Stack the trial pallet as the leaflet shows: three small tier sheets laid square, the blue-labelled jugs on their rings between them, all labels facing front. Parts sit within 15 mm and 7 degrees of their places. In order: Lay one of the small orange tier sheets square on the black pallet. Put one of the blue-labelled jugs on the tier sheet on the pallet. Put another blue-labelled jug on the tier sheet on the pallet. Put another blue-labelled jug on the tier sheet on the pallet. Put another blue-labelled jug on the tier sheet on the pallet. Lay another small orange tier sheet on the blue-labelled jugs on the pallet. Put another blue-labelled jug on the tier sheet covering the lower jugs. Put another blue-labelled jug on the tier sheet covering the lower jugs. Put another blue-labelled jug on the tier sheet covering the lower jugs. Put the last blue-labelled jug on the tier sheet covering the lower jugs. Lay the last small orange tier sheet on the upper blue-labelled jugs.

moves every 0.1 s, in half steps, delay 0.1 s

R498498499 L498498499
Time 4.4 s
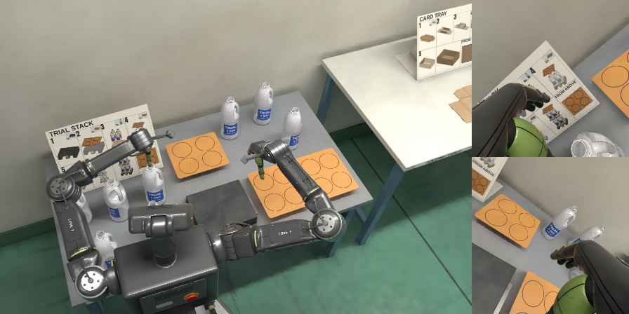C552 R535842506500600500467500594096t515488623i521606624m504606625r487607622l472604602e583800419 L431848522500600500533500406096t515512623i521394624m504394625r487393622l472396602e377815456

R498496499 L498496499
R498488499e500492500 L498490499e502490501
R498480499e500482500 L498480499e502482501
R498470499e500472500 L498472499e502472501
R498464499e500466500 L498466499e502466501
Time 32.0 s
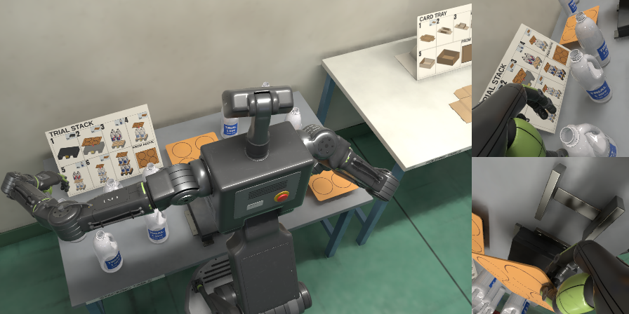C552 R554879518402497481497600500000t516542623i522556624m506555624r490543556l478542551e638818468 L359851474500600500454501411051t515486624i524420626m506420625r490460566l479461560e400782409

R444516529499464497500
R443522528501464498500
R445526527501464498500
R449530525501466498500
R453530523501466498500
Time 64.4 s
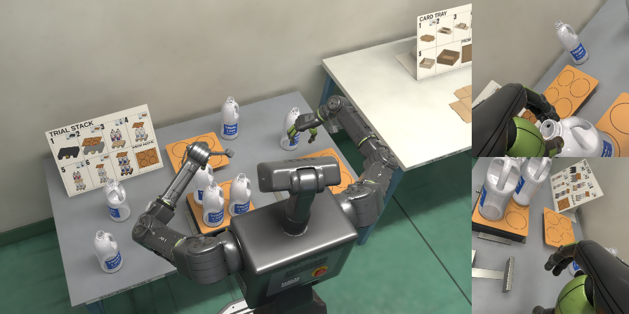C552 R582852544500600500400500505052t515513624i524580625m507581625r490540566l479539559e634802477 L486845507499600501508501400019t515470624i524437625m506435625r490457556l478458551e450817418

L503510495
L502508497t500485495m500510496
L501506498
L499504497
L499502497
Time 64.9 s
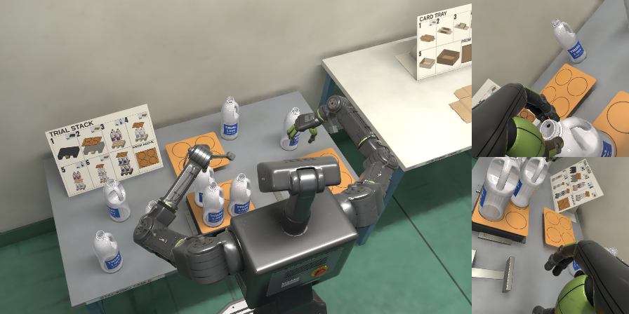C552 R582852544500600500400500505052t515513624i524580625m507581625r490540566l479539559e634802477 L487848507499600501508501400019t515470624i524438625m506435625r490457556l478458551e451818418

L498500496t500488497i499505499m500507497
Lt500496499i500501500m500503499
L498498499t500501500i500499500m500499500
Lt500503500i500497500m500497500
Lt500505500i500495500m500495500
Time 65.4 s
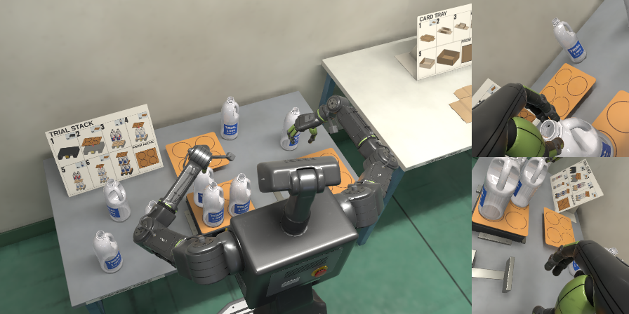C552 R582852544500600500400500505052t515513624i524580625m507581625r490540566l479539559e634802477 L487848507499600501508501400021t514471624i524437625m506434625r490457556l478458551e451818417

Lt500516500i500482500m500484500r500502504l500501502
Li500485500m500487500r500501503l501502505
Lt501510500m500491500r500502507l500501504
Lr500500504l500501502
L498498496r500500504l500500502
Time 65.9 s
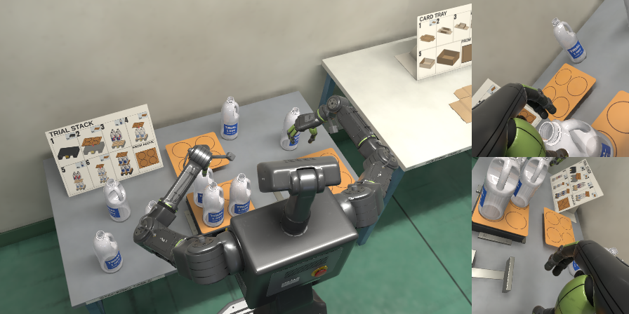C552 R582852544500600500400500505052t515513624i524580625m507581625r490540566l479539559e634802477 L487848507499600501508501400052t515486624i524420625m506419625r490459561l478460556e451818417

Lr500500502
Lr500500502
Lr500500502l500500502
Lr500500502
Lr500501501
R494496491 L498494496r500501501
R487496480 L498486496l501501501
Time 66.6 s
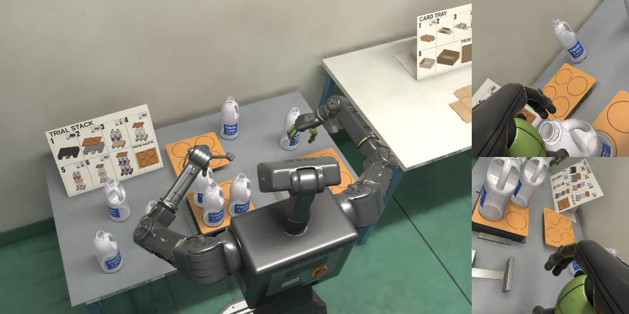C552 R582852544500600500400500505052t515513624i524580625m507581625r490540566l479539559e634802477 L487848507499600501508501400052t515487624i524420625m506419625r490459566l478460559e451818417

R481496474 L499468497
R481494474 L501448498
R485494479 L493446496498494496500t500497500i500501500m500501500
L477462491494484487500t500491499i500504500m500504499r500500498l500500499e488484504
L466480486494476480500t500495500i500505500m500505500r499500500l500499500e485492493
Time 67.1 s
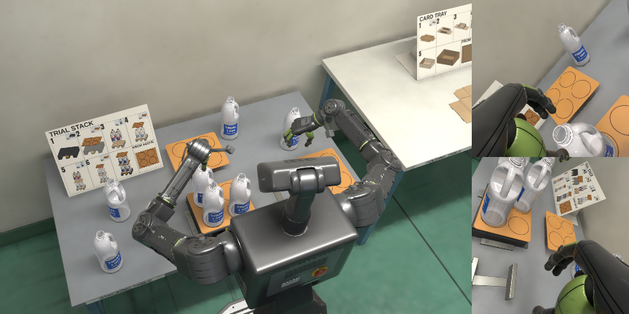C552 R578851539500600500400500505052t515513624i524580625m507581625r490540566l479539559e637803475 L486839506501600500511500401051t515485624i524420625m506420625r490460566l479461560e450815420

L460488485493472477500i500505500m500505500r499500500l500500501
R498498496500498500500 L458492481494470475500t500498500i500505500m500504500r500500501l500500501
R499498497 L455494482494470475500t500501500i500501500m500501500
L455494482491472476500t500496500i500501500m500502500r500500499l500500499
R499496497 L455492482491472476500i500504500m500504500r501500500
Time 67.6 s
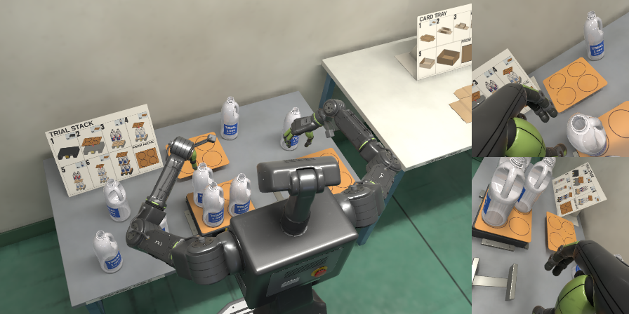C552 R578851539500600500400500505052t515513624i524580625m507581625r490540566l479539559e637803475 L476836502524597497535488407040t515480624i524426625m506426625r490460566l479461560e446815415

L458494481493470477500r500500501
L459498479492470479500t499500500i500501500m500501500r500500501
L460498478490470478500t500494499i500502499m500503499r500500499
L458500477490470478500t500498500i500501500m500502500r500500499l500500501
L458502477492470479500t500495500i500503500l501500500
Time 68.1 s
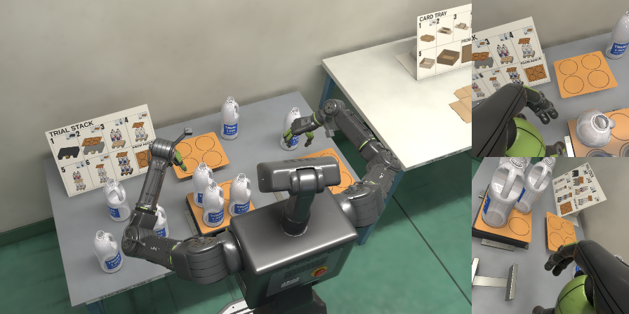C552 R578851539500600500400500505052t515513624i524580625m507581625r490540566l479539559e637803475 L465835498545589499555471421031t515475624i524430625m506430625r490460566l479461559e443817410

L458502477492470479500t501490498i499506499m500505499r500500497l500500498
L459504475489470479500t500499500i499500500m500501500r500500501l501500500
L461506476489470479500t500503501i500499501m500499501r500500501l500500501
L465508476489470479500
L467510473489470479500
